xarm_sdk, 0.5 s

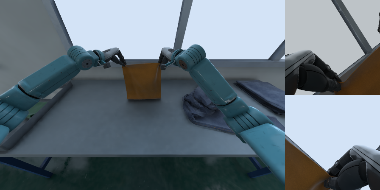R 709 -103 290, 56 19 -81, 80 14 59, 0, tips 14 41 125, 22 49 125, 6 50 126. L 710 109 289, 46 -42 -78, -77 24 -59, 0, tips 15 -44 125, 23 -51 126, 3 -47 125. Base. Head 0 40. Camera 183 0 501, 77 0 -64, 0 -100 0
right.set_servo_cartesian([708.7, -103.5, 290.1, 144.0, -4.1, 102.8])
right.set_gripper_position(0)
right.move_thumb(14.4, 40.8, 124.7)
right.move_index(21.9, 48.8, 125.2)
right.move_middle(6.5, 49.6, 126.1)
left.set_servo_cartesian([710.4, 108.7, 289.5, -142.8, -12.3, -116.8])
left.set_gripper_position(0)
left.move_thumb(15.5, -43.6, 125.4)
left.move_index(22.5, -50.8, 125.8)
left.move_middle(3.5, -47.0, 125.3)
base.move(0.0, 0.0, 0.0)
head.move(0.0, 40.0)

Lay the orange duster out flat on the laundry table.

right.set_servo_cartesian([707.1, -103.3, 290.6, 144.0, -4.1, 102.8])
right.move_thumb(18.9, 69.9, 111.2)
right.move_index(18.8, 29.2, 115.4)
right.move_middle(5.2, 38.9, 120.3)
left.set_servo_cartesian([709.6, 108.9, 290.0, -142.8, -12.3, -116.8])
left.set_gripper_position(2)
left.move_thumb(18.7, -76.2, 110.3)
left.move_index(18.1, -28.6, 114.7)
left.move_middle(5.6, -36.6, 119.1)
base.move(-64.1, 5.9, 0.2)
